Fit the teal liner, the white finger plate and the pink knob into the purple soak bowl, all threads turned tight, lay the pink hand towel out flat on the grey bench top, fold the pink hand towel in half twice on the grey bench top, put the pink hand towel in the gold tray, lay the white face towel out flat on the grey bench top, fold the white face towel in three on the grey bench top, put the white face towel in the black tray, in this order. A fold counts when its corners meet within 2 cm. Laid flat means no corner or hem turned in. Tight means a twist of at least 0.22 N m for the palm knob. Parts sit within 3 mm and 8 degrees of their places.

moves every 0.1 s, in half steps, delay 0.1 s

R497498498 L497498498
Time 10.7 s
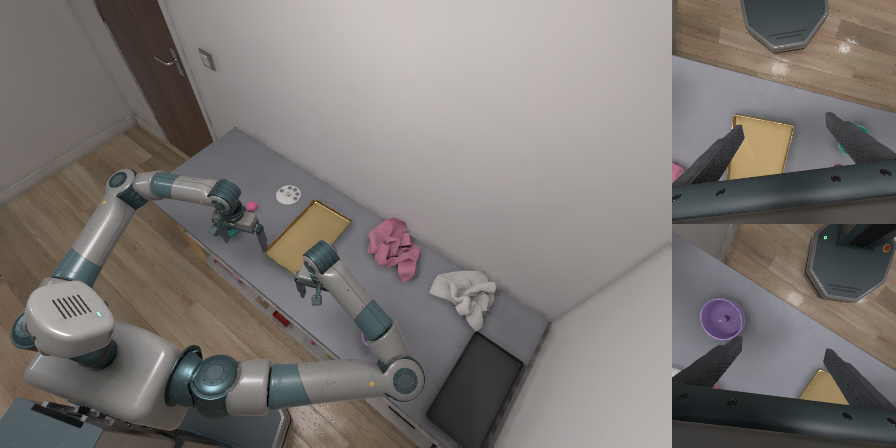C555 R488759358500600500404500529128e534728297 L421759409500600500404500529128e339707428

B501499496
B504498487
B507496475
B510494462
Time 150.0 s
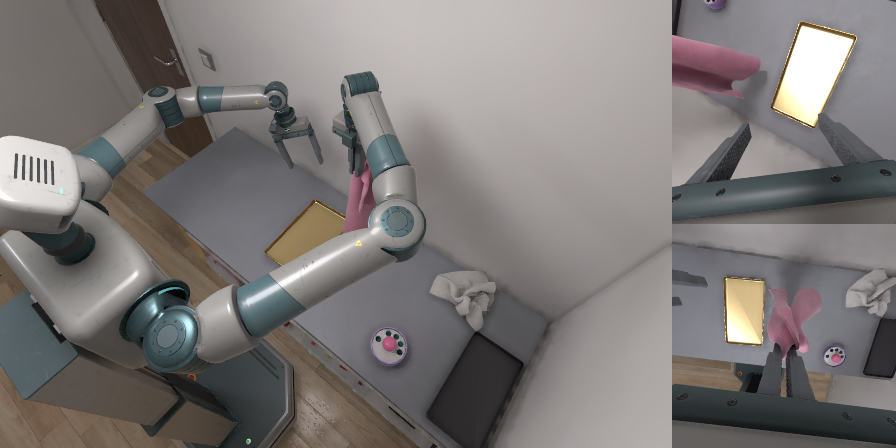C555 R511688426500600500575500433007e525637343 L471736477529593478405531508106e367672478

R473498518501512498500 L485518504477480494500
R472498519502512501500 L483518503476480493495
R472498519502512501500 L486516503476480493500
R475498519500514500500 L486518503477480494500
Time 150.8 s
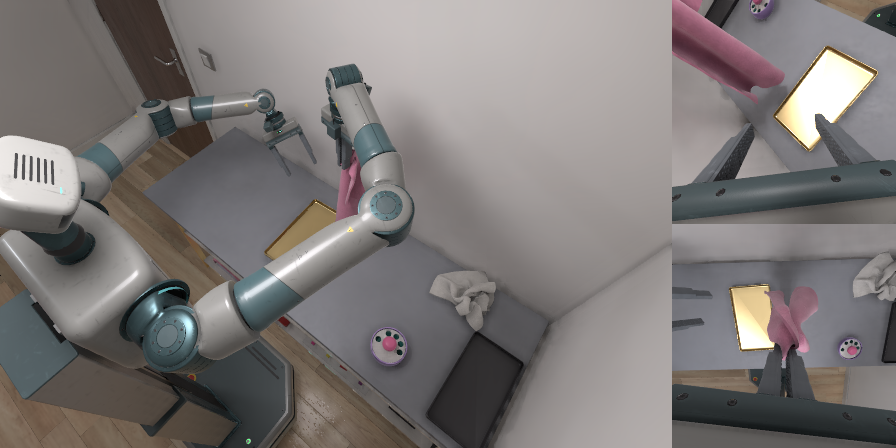C555 R503688433500600500563500423007e520636351 L466743479543582462410535475096e356683478

R473498518501512498500 L489516502477480494500
R473498518500512500500 L489518502477480494495
R473498518500514500500 L489518502477480494500
R476498517500514500500 L488518504477480494500
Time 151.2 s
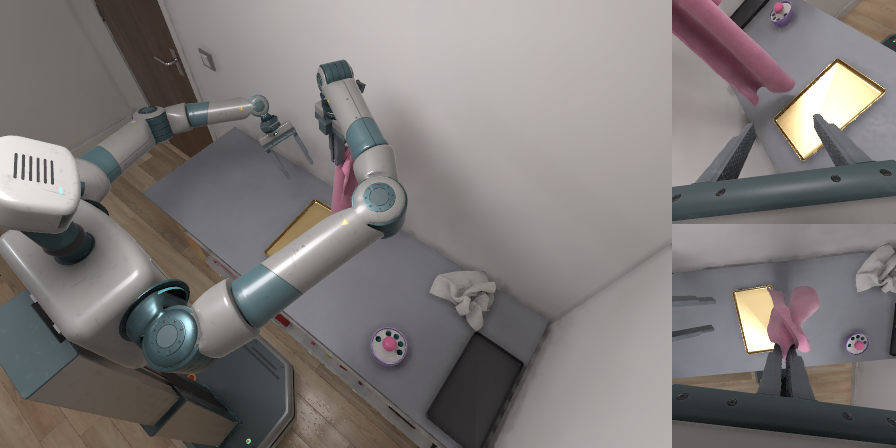C555 R498688437500600500558500418007e518636355 L465746480551575457415534459091e351689478

R476500517503514499500 L487518505476480493500
R476500517502512501500 L485516507476480493495
R473498518500512500500 L487516505477480494500
R473496518500512500500 L488516504477480494500
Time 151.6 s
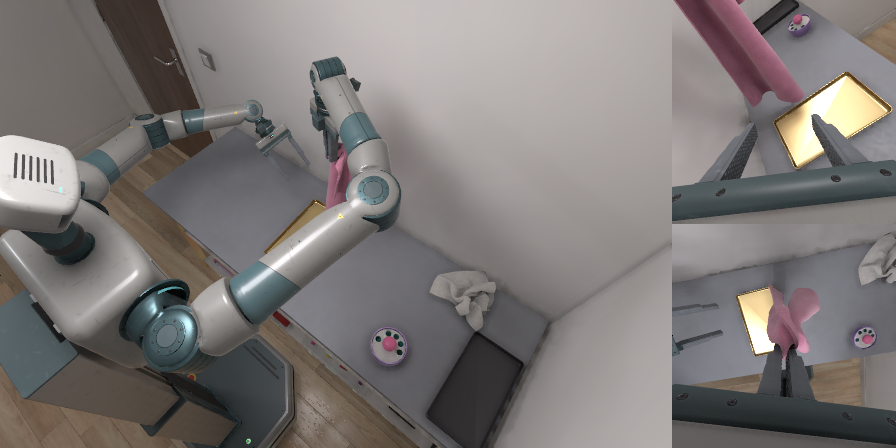C555 R494689440500600500551500414007e515636359 L462750482559566453422530445086e346695476

R473496518501514498500 L488516504477480494500
R476498517501514498500 L487514505477480494495
R474498516500514500500 L488514506477480494500
R474498516500512500500 L488514506477478494497
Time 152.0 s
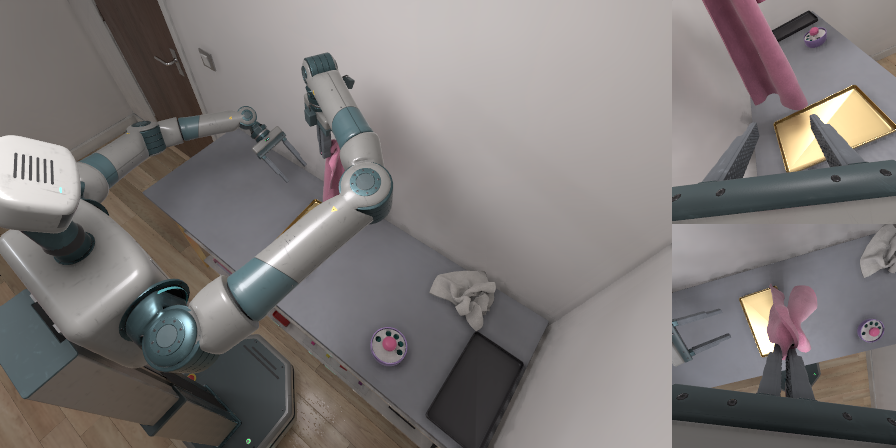C555 R489688444501600500544500410007e512635363 L460753483567557452431524432081e341700474

R474498516502512501500 L488516506477478494500
R474498516502512501500 L487516505477478494500
R477498516500514500500 L485514507478480492500
R477498516500514500500 L485514507478480492495
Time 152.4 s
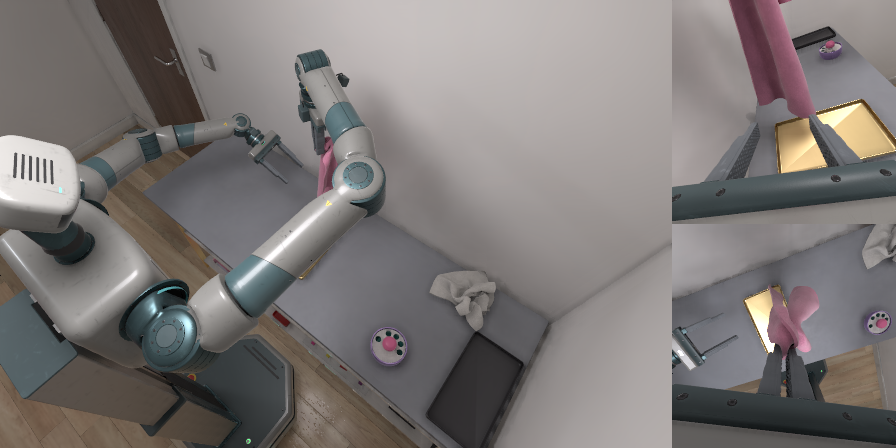C555 R485688448500600500537500407007e509635366 L458756485575548454441516421078e336706472

R476498517501514498500 L485516507477480494500
R474496516501512498500 L487518505477480494500
R475496515501512498500 L489514505477482494500
R480496511500510500500 L489512505482484495497
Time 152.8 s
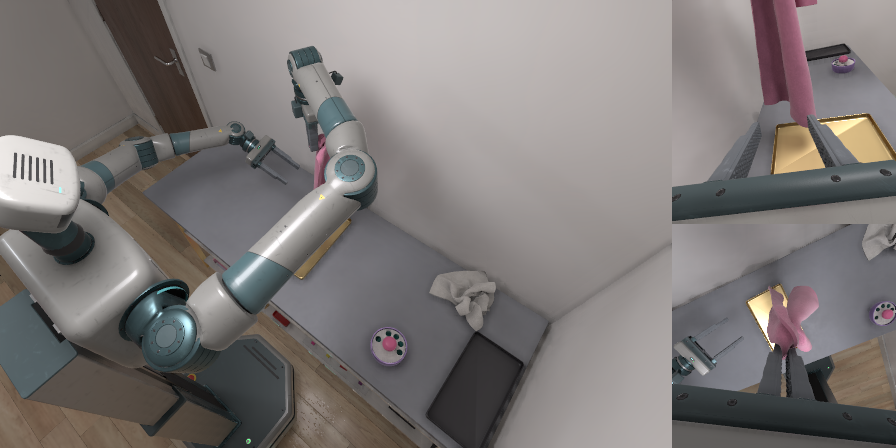C555 R481688451501600500530500405007e505634370 L456759487581539457451506413073e332711469

R484498509502508501500 L492508504486486495500
R489498505502506501500 L494508501490490498500
R493498503 L497502501494494498500
hold
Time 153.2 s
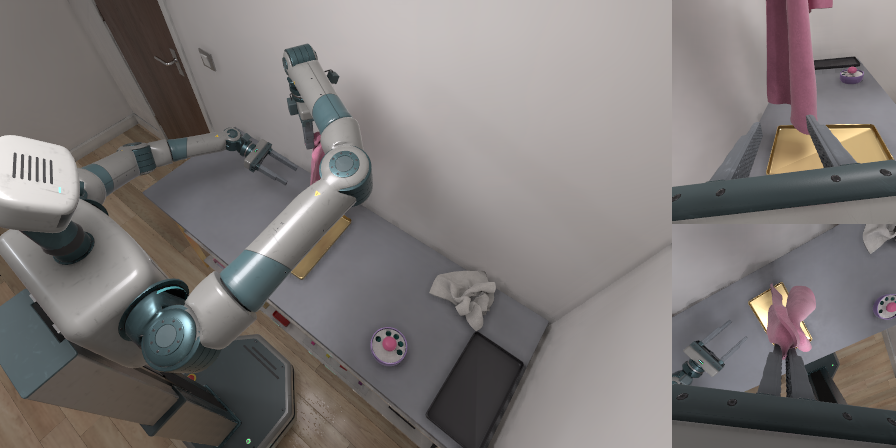C555 R478688453501600500527500404007e503634372 L455761488585535460457500409070e329714467

R499498497500502500500
hold
hold
hold
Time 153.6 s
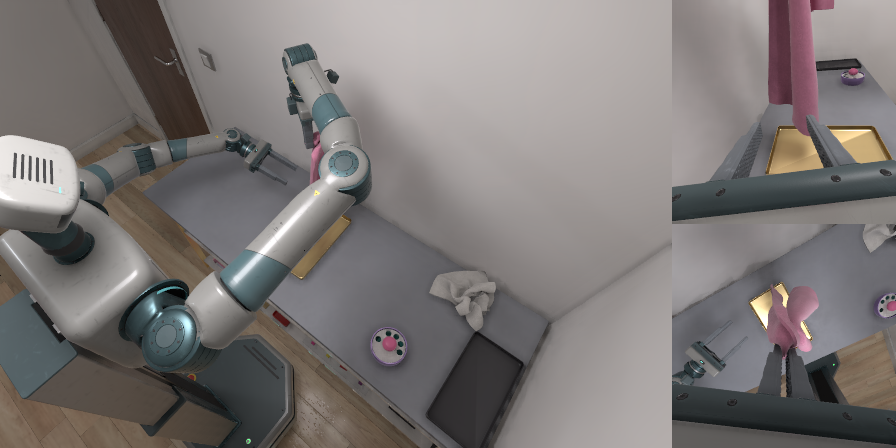C555 R478688453500600500526500403007e503634372 L454761488585534460458500409070e329715467

hold
L502498494
R502496494
hold
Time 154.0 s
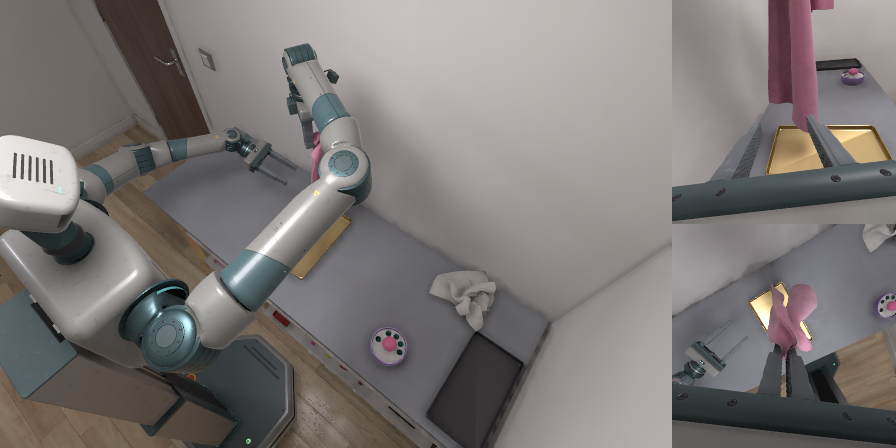C555 R478688453501600500526500403007e503634372 L455761488585534460458500409070e329715467

hold
hold
hold
hold
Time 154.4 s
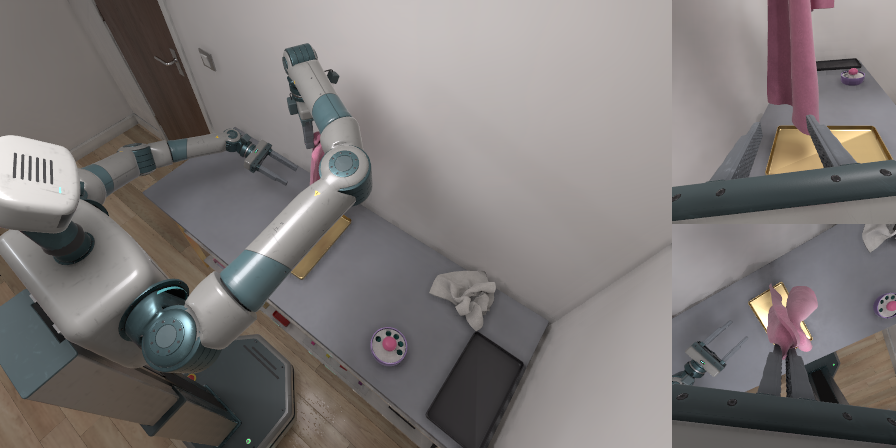C555 R478688453500600500526500403007e503634372 L455761488585534460458500409070e329715467

hold
hold
hold
hold
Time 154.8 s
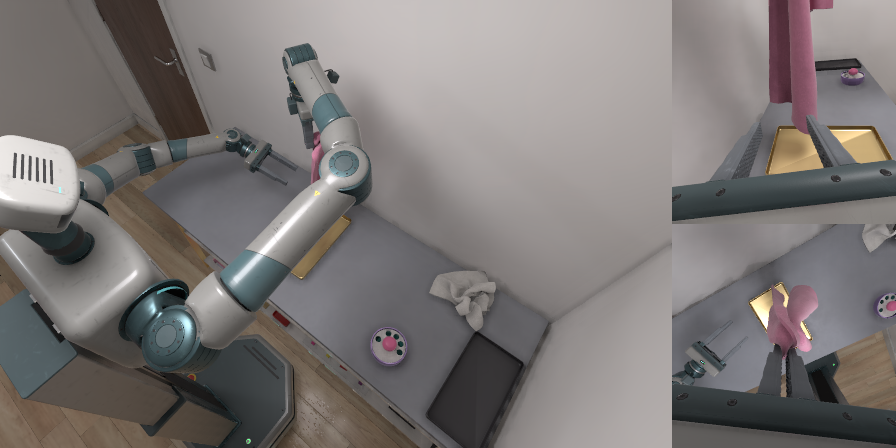C555 R478688453501600500526500403007e503634372 L455761488585534460458500409070e329715467

hold
hold
hold
hold
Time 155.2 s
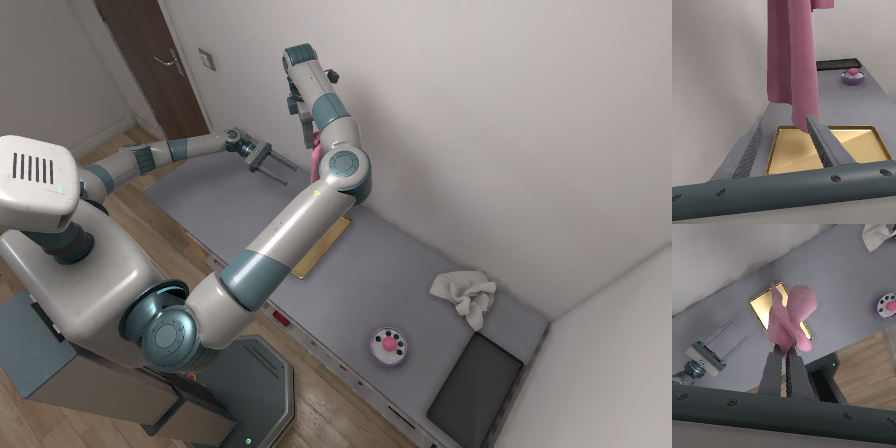C555 R478688453501600500526500403007e503634372 L455761488585534460458500409070e329715467

hold
hold
hold
hold
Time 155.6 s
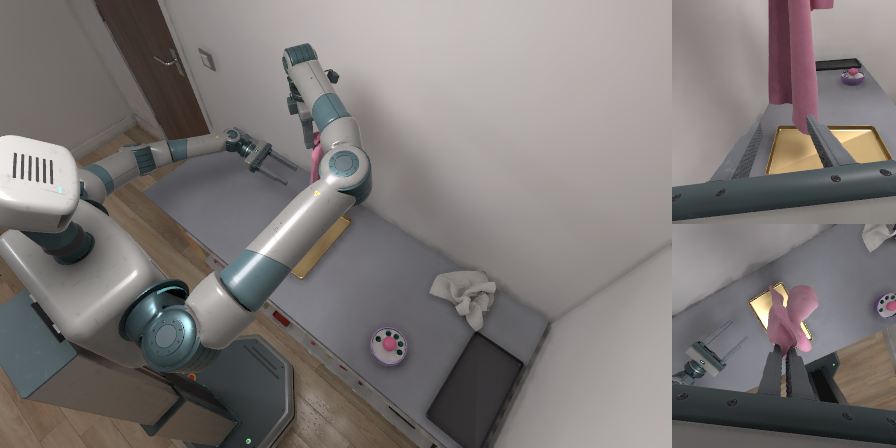C555 R478688453501600500526500403007e503634372 L455761488585534460458500409070e329715467

hold
hold
hold
hold
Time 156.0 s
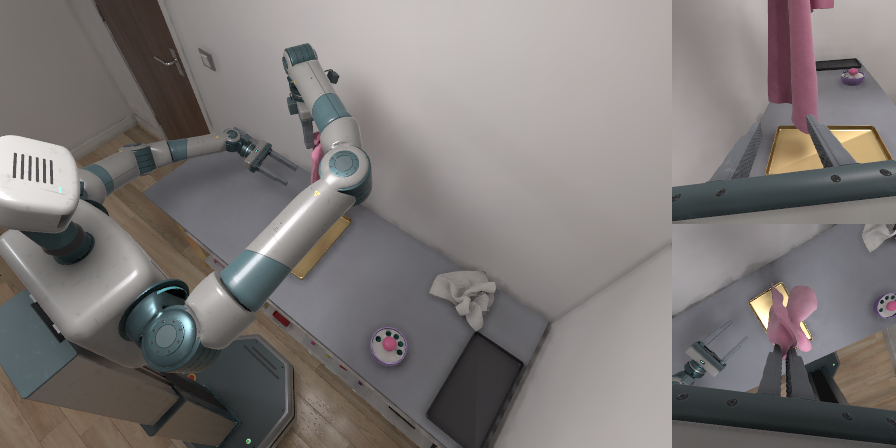C555 R478688453501600500526500403007e503634372 L455761488585534460458500409070e329715467

hold
hold
hold
hold
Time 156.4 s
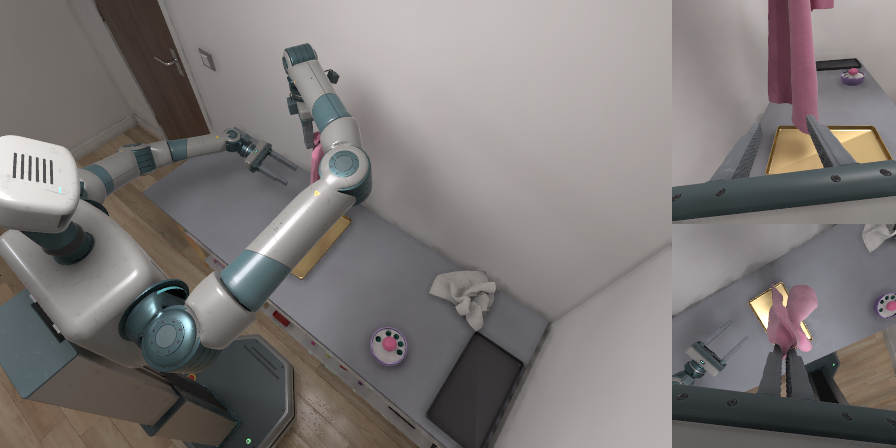C555 R478688453501600500526500403007e503634372 L455761488585534460458500409070e329715467

hold
hold
hold
hold
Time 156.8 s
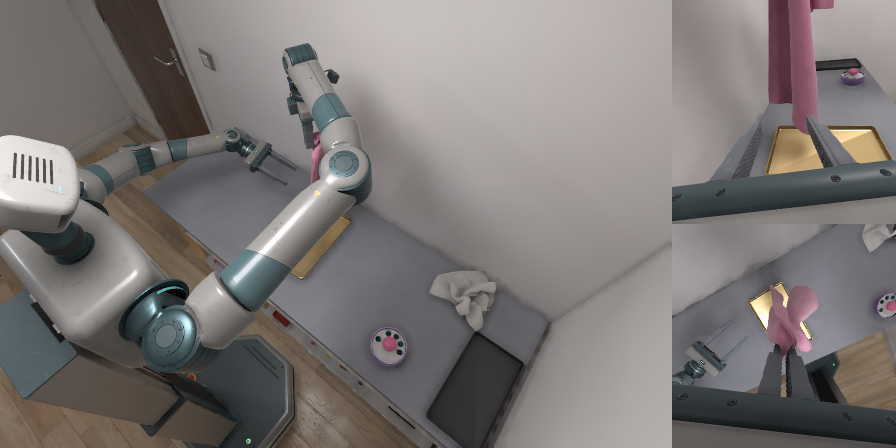C555 R478688453501600500526500403007e503634372 L455761488585534460458500409070e329715467

hold
hold
hold
hold
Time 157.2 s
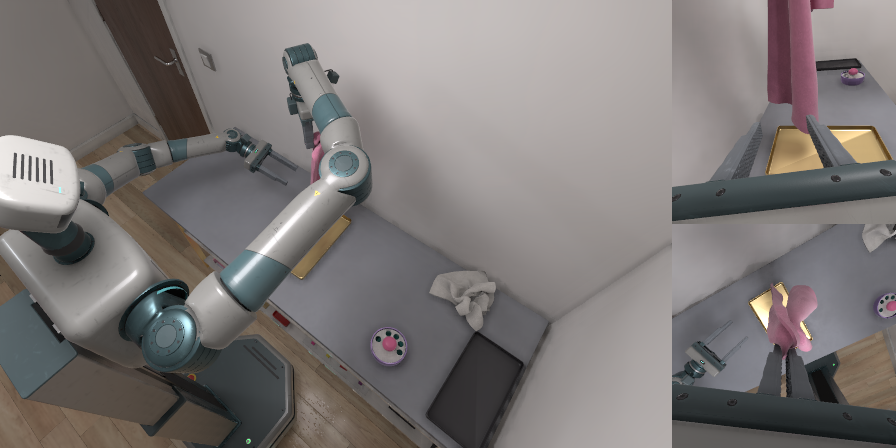C555 R478688453501600500526500403007e503634372 L455761488585534460458500409070e329715467

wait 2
R502498494500496500500
R505498493500490500500
R508498491500482500500
R513498492500478500500
R514500490500474500500
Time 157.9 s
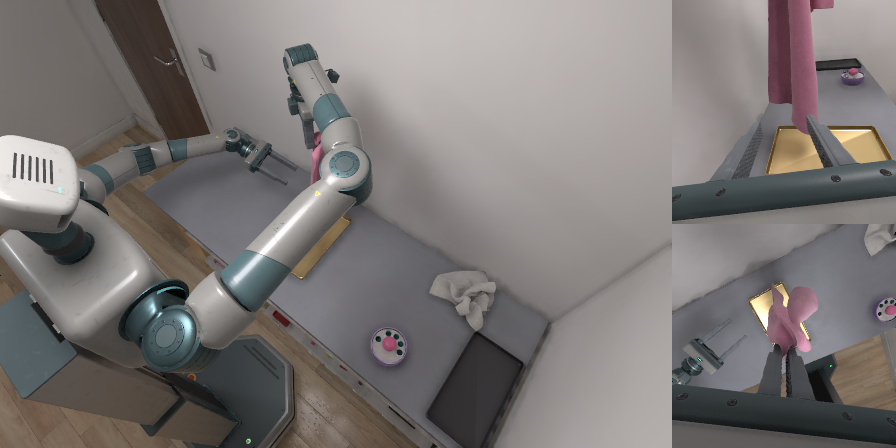C555 R479688453500600500533500406007e504634372 L455761488585534460458500409070e329715467

R514500490500474500500
R512500489501472498500
R511498491501472498500
R511498491500472500500
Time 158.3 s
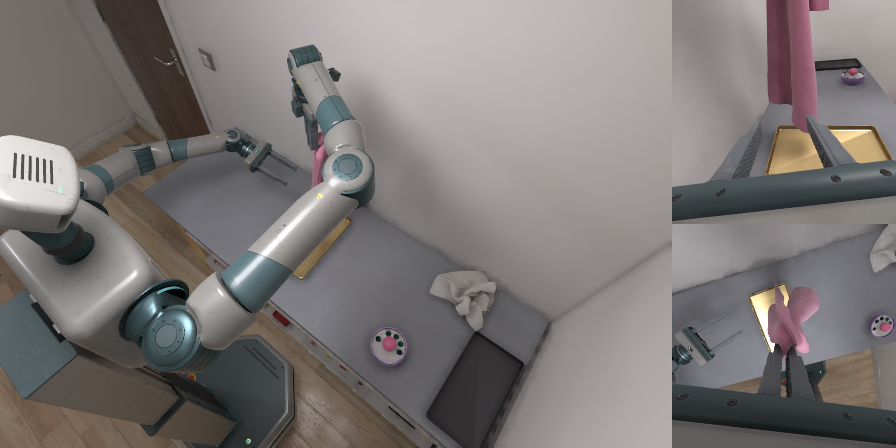C555 R482689452501600500547500412007e505635370 L455761488585534460458500409070e329715467

R511496491500472500500
R512498489500472500500
R512498489500472500500
R515498489500472500500
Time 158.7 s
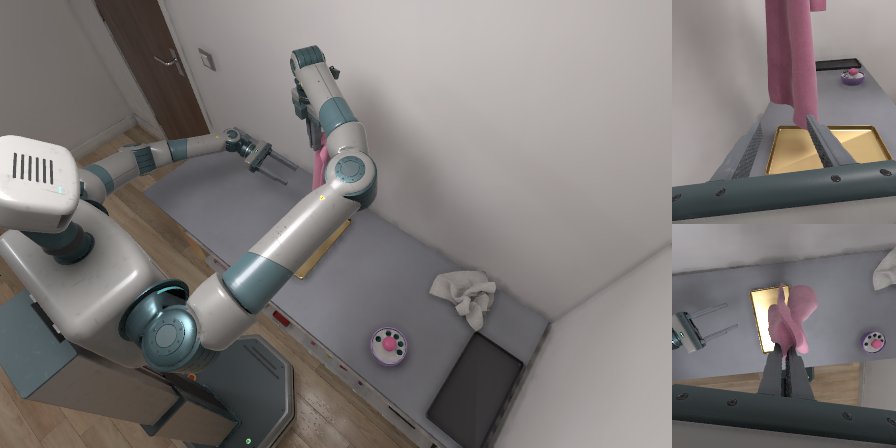C555 R484689451501600500562500421007e506635369 L455761488585534460458500409070e329715467

R515498489500472500500
R514498490500470500500
R512498489500472500500
R511498491500472500500
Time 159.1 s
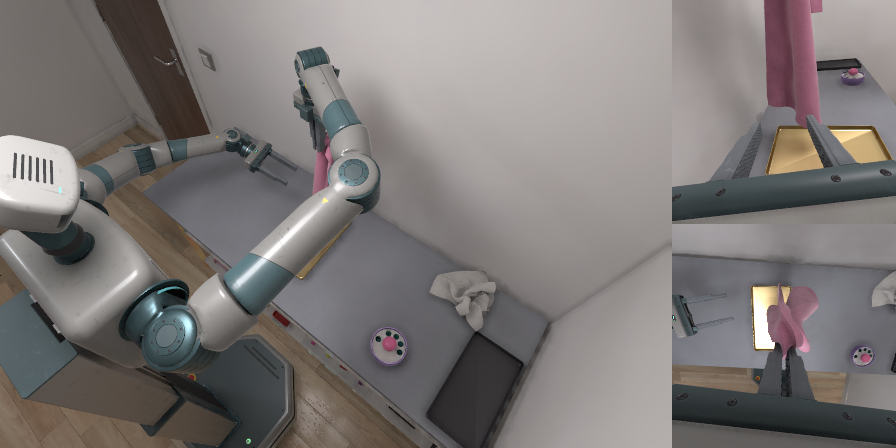C555 R486689450501600500574499433007e508636368 L455761488585534460458500409070e329715467

R512496489500472500500
R512496489500472500500
R512496489502472501500
R512496489503472499500
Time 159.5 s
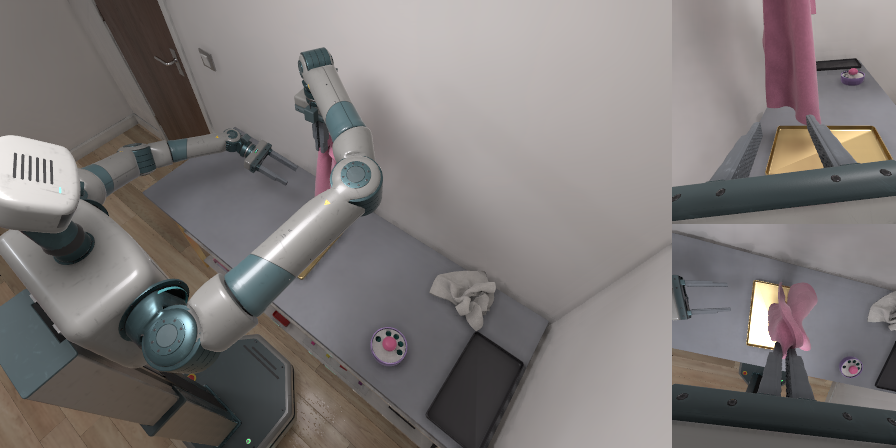C555 R488689449500600500584499446007e509636367 L455761488585534460458500409070e329715467

R514498490501472498500
R511498491500472500500
R511498491500472500500
R511496491500472500500
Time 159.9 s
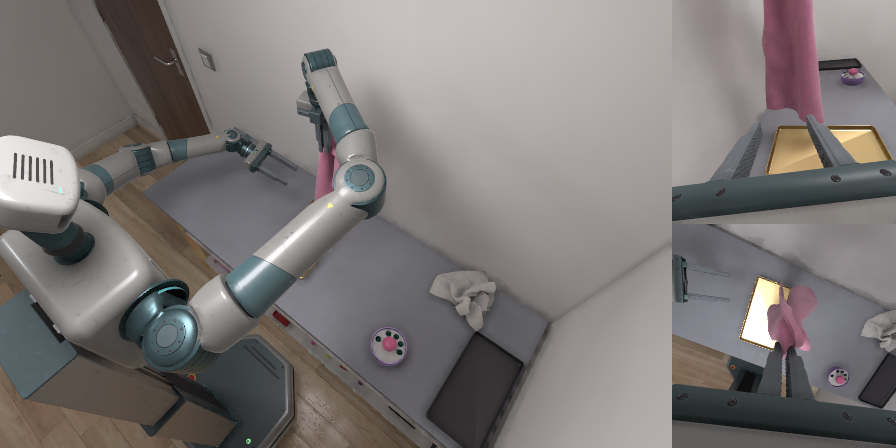C555 R491688448500600500592500461007e510637365 L455761487585534460458500409070e329715467

R512496489500472500500
R512498489500472500500
R514500490500472500500
R514500490500472500500
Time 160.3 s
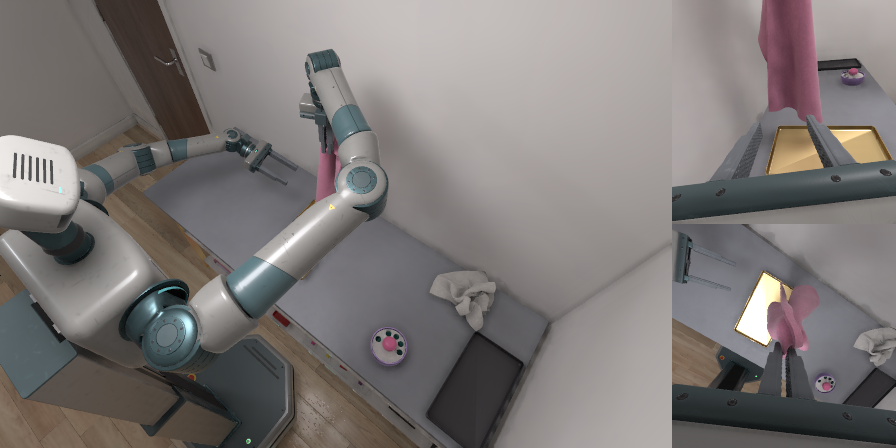C555 R493688447500600500597500477007e511637364 L455761488585534460458500409070e329715467

R513498492500472500500
R511498491500472500500
R511498491500472500500
R511498491500472500500
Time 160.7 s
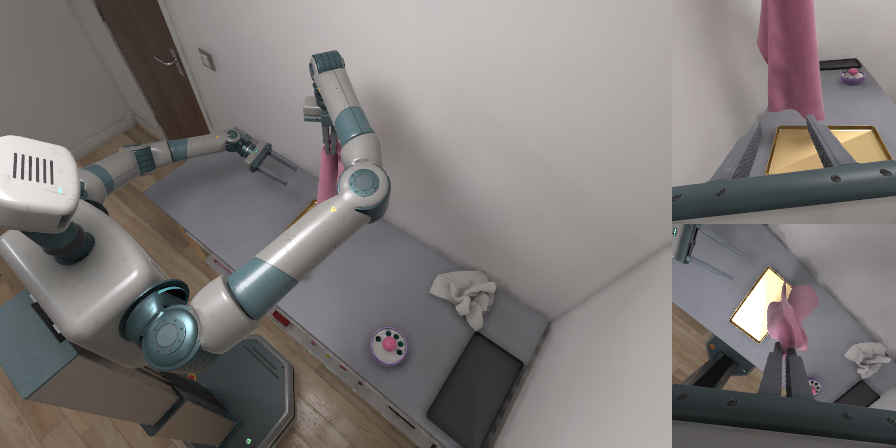C555 R495689446500600500600499494007e512638363 L455761488585534460458500409070e329715467

R512496489502472501500
R512496489502472501500
R512496489500472500500
R512498489500472500500
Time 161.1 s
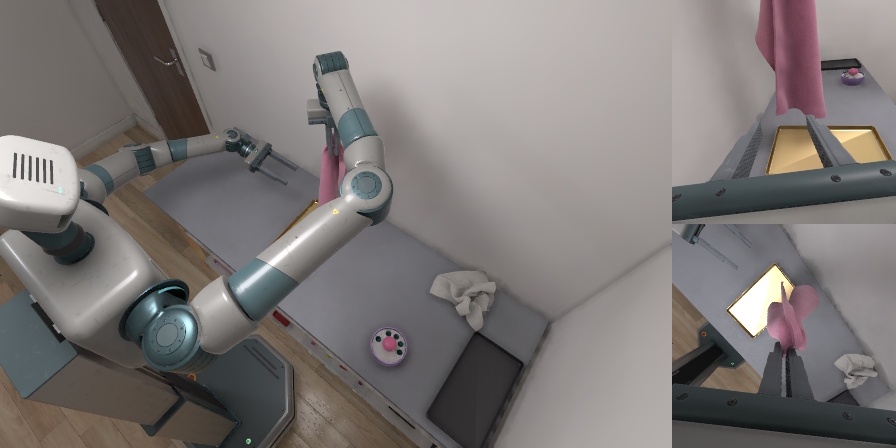C555 R497688445500600500599500511006e513638362 L455761488585534460458500409070e329715467

R512498489500474500500
R511498491500476500500
R511498491500478500500
R508498491500482500500
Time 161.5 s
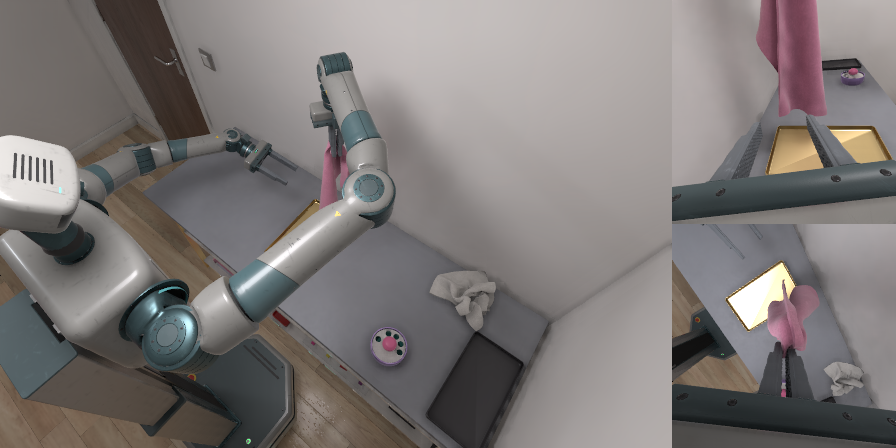C555 R499688444500600500596500526006e514639361 L455761488585534460458500409070e329715467

R506498492501486498500
hold
hold
R499498497502498501500
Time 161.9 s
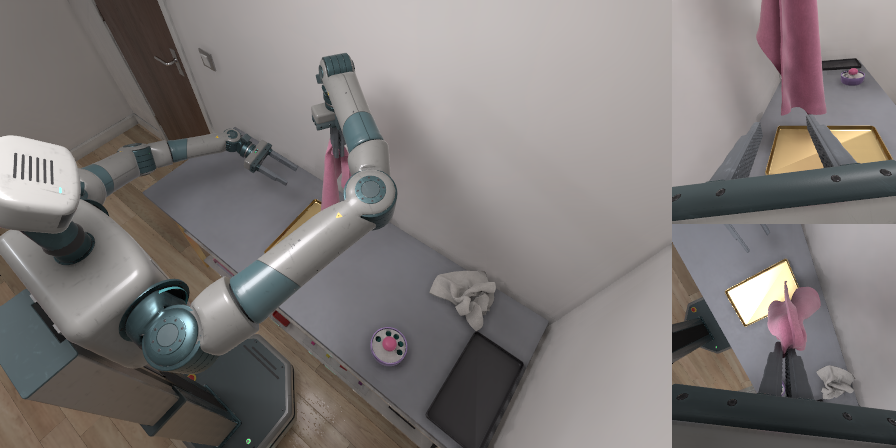C555 R500688443501600500594499534006e514639360 L455761488585534460458500409070e329715467

hold
hold
R501498496500500500500
hold
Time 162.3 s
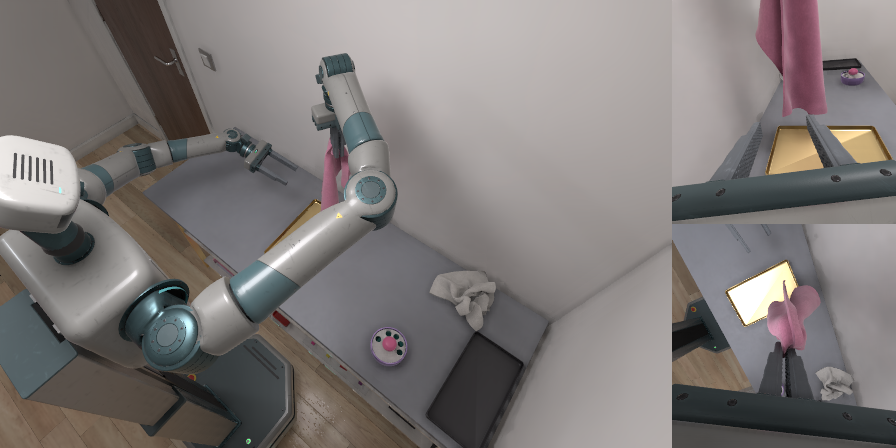C555 R500689443500600500594500534006e515639360 L455761488585534460458500409070e329715467

hold
hold
hold
hold
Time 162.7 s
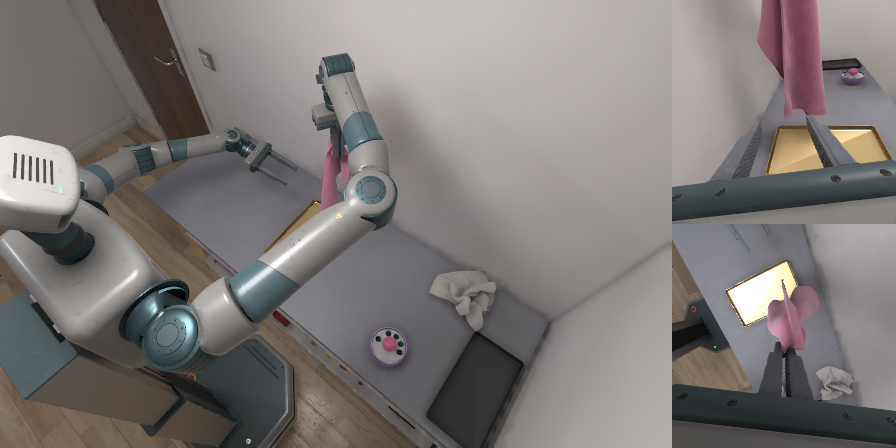C555 R500689443501600500594499534006e514639360 L455761488585534460458500409070e329715467

hold
hold
hold
hold
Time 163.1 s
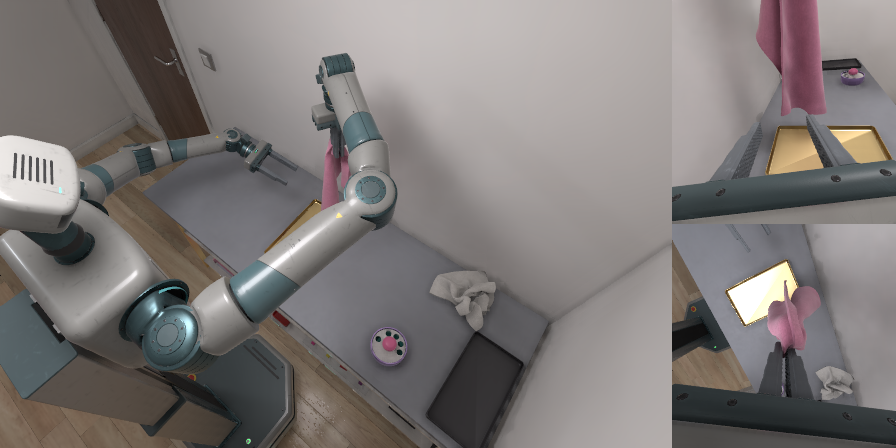C555 R500689443501600500594499534006e514639360 L455761488585534460458500409070e329715467

hold
hold
hold
hold
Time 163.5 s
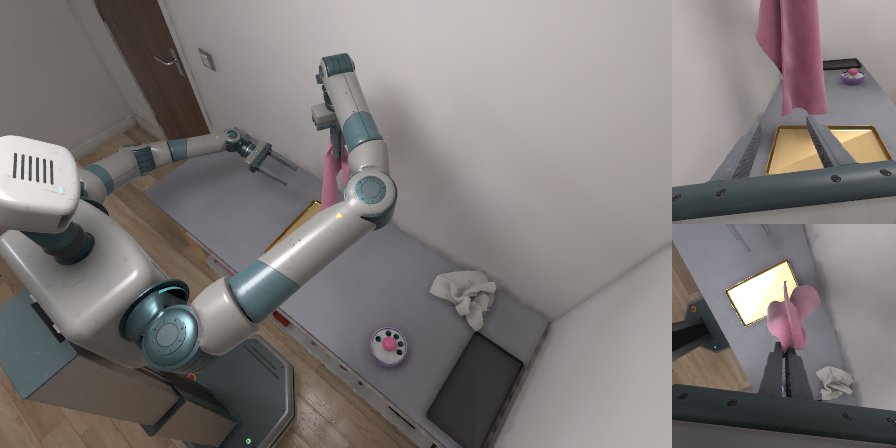C555 R500688443501600500594499534006e514639360 L455761488585534460458500409070e329715467

hold
hold
hold
hold
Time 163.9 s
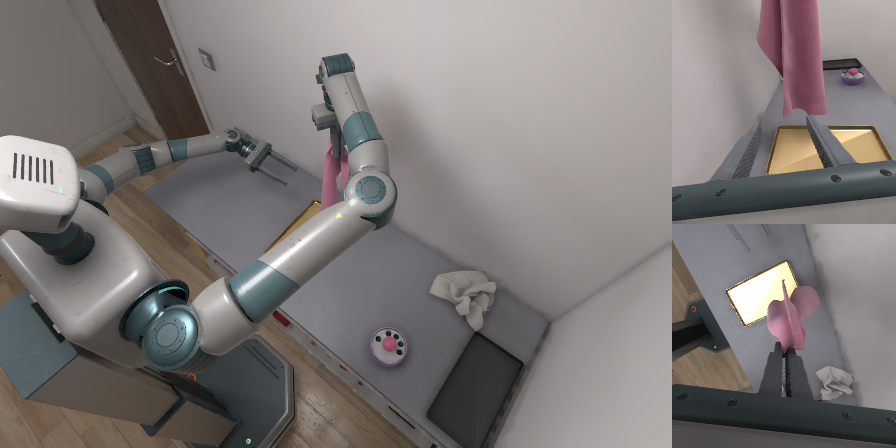C555 R500689443501600500594499534006e514639360 L455761488585534460458500409070e329715467

hold
hold
hold
hold
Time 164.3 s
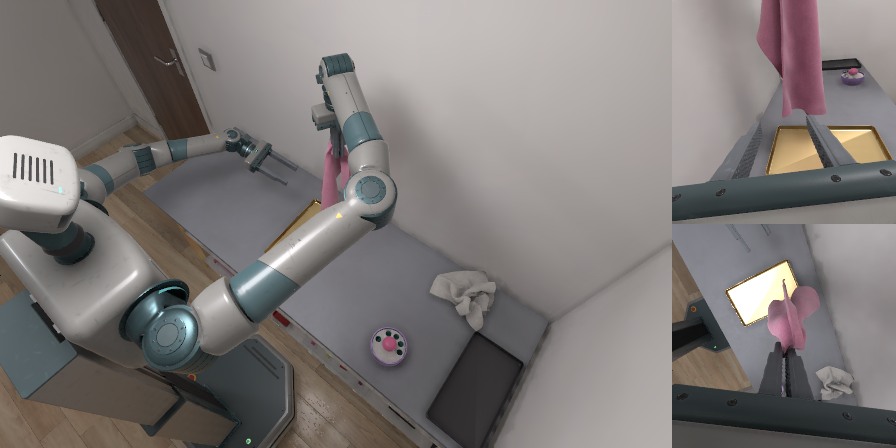C555 R500689443501600500594499534006e514639360 L455761488585534460458500409070e329715467

hold
hold
hold
hold
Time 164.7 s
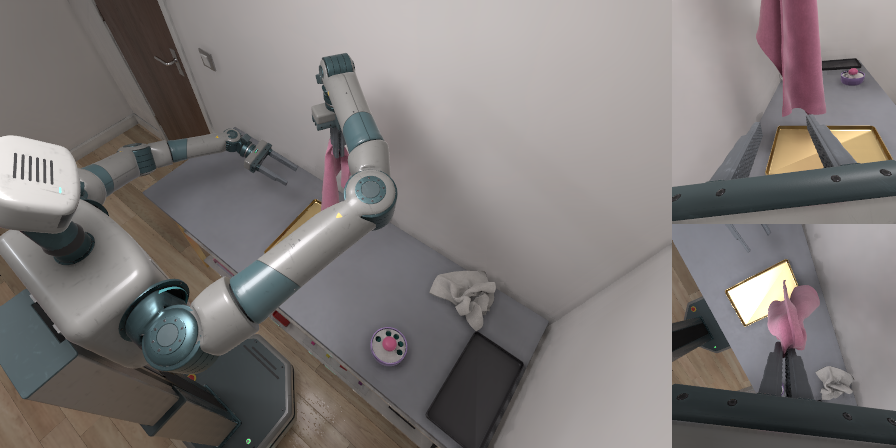C555 R500689443501600500594499534006e514639360 L455761488585534460458500409070e329715467

hold
hold
hold
hold
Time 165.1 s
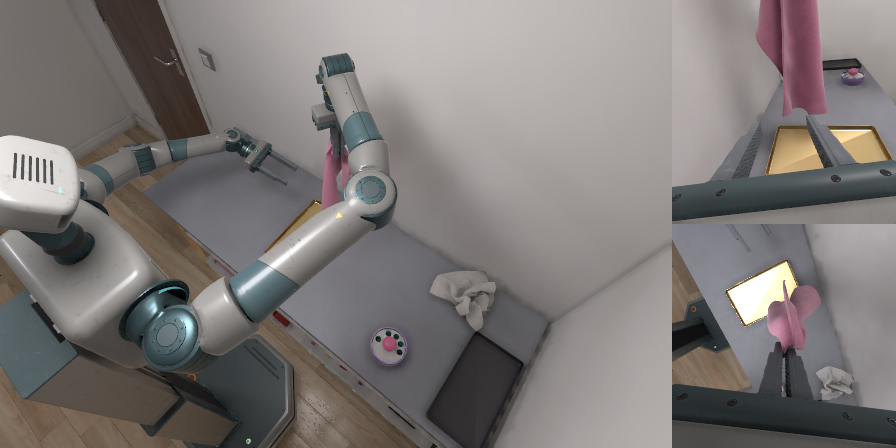C555 R500689443501600500594499534006e514639360 L455761488585534460458500409070e329715467

hold
L516506491499506497500
L534516487496512495497
L553528480495518494507
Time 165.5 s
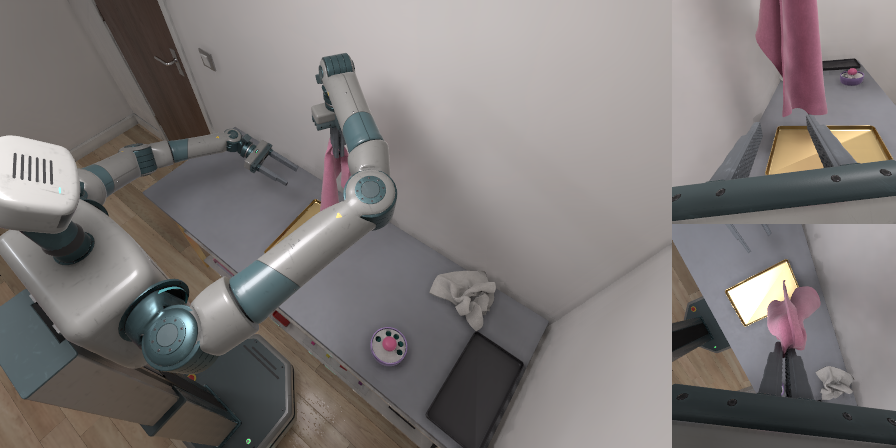C555 R500688443501600500594499534006e514639360 L457762487584533457455500411067e334716466

L563534476496522492500
L561530474497522493500
L552524478497518493500
L540518481498514496500
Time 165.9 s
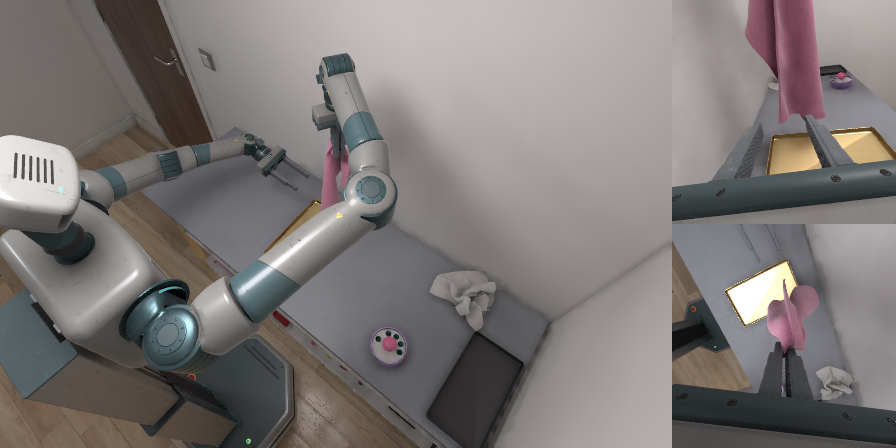C555 R501689443500600500594500534006e514639360 L467768484580527446444500417067e357718463

L529514483499512497503e660464465
L519506484498508499500
L507500486500504500495
L501498488e554482486
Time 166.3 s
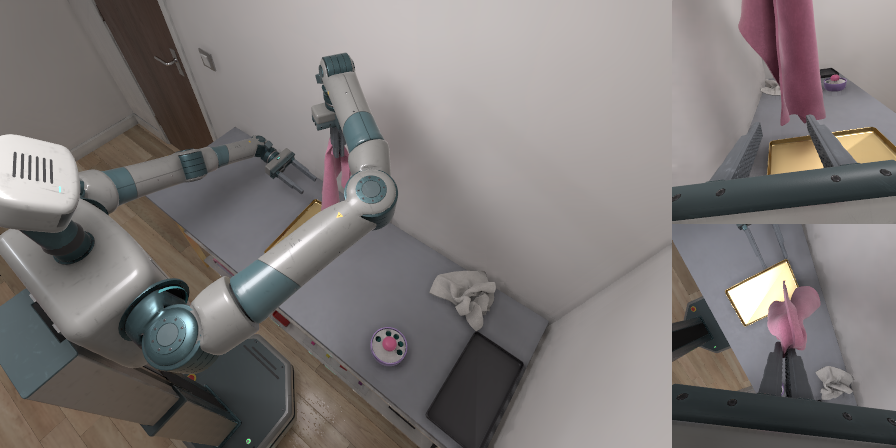C555 R500689443501600500594499534006e515639360 L472771482577525441439500420064e378713458

hold
hold
hold
hold
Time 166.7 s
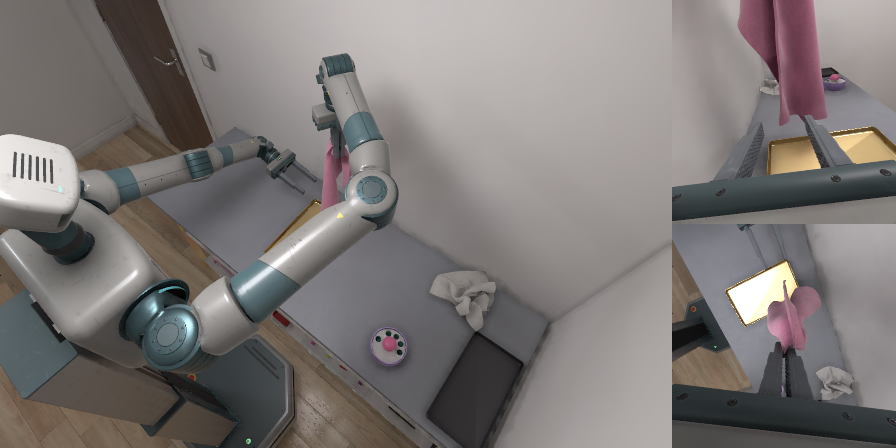C555 R500689443501600500594499534006e515639360 L472771482577525441439500421065e381712457

hold
hold
hold
hold
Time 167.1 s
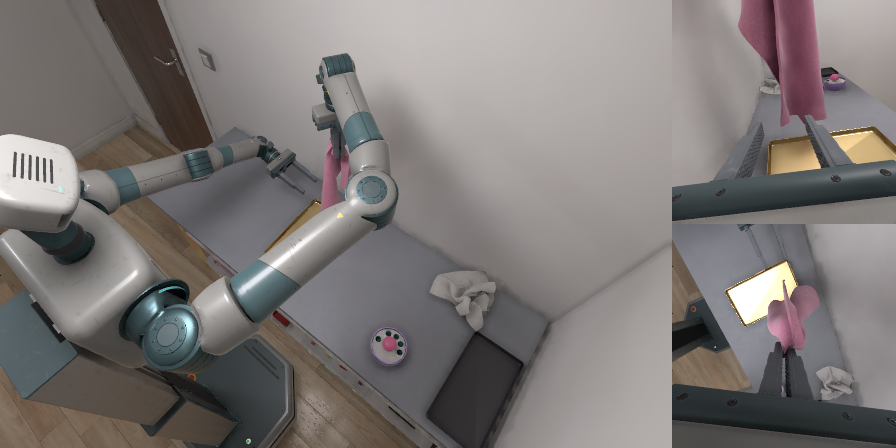C555 R500689443500600500594499534006e515639360 L472771482577526441439500421065e381712457

hold
hold
hold
hold
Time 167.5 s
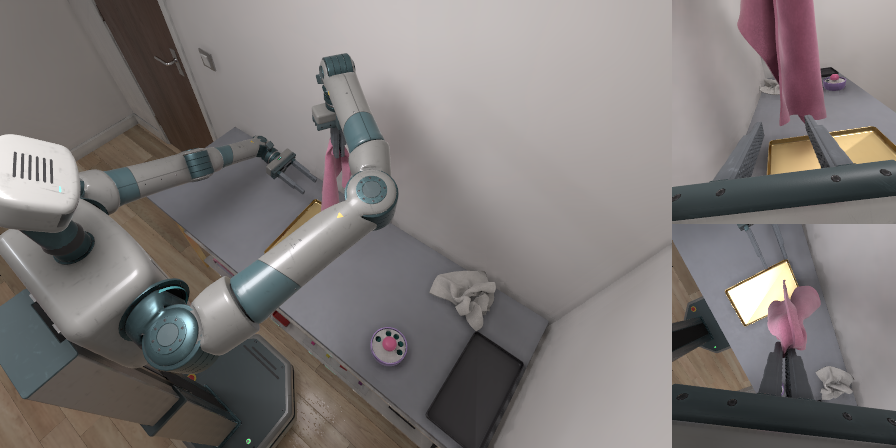C555 R500689443500600500594499534006e515639360 L472771482577526441439500421065e381712457

hold
hold
hold
hold
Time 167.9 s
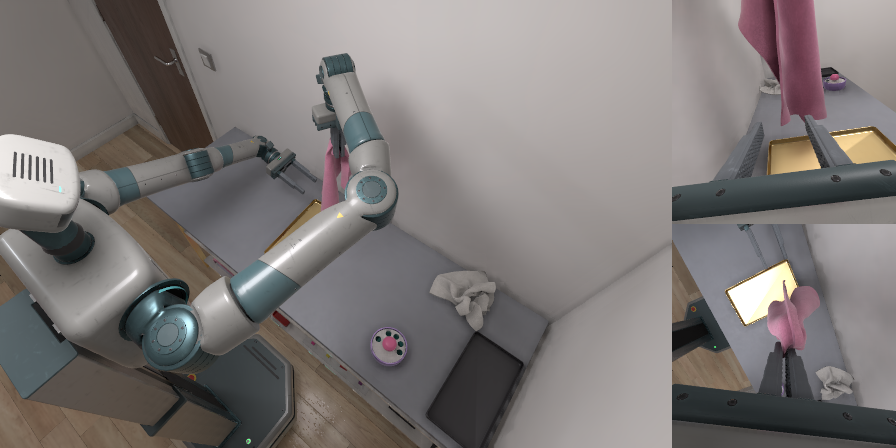C555 R500689443500600500594499534006e515639360 L472771482577526441439500421065e381712457

hold
hold
hold
hold
